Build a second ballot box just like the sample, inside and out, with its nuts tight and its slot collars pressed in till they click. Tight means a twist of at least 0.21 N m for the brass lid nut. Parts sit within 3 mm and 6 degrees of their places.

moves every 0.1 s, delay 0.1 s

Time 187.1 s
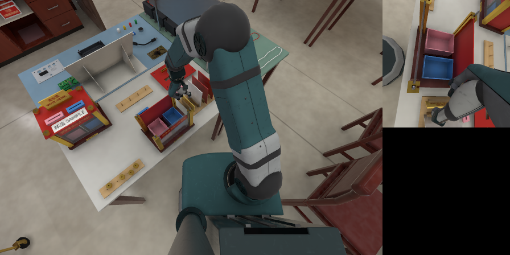C566 R494676375558580514421560485000t518524624i520539566m505540564e514553321 E500566

R524501544499469499500
R524502542499470499500
R520509535499475499500
R515517526499481500500
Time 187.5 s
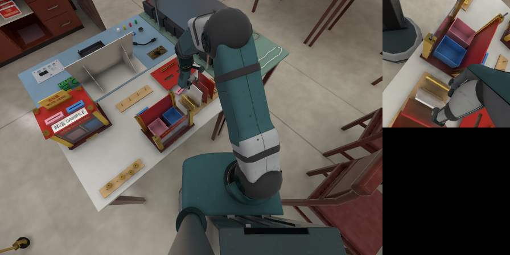C566 R503678394548580536436560452000t518524624i520539566m505540564e518561330 E500566

R508518513500490500500
R502515503
R500509500
hold
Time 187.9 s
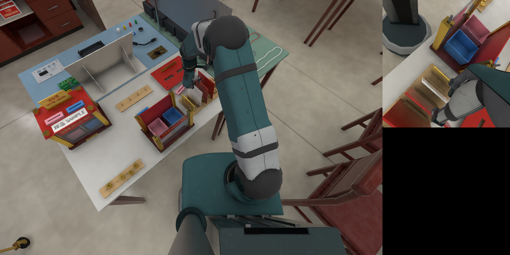C566 R505684398545580540440560447000t518524624i520539566m505540564e518566333 E500566

hold
hold
R500506499
R500513499
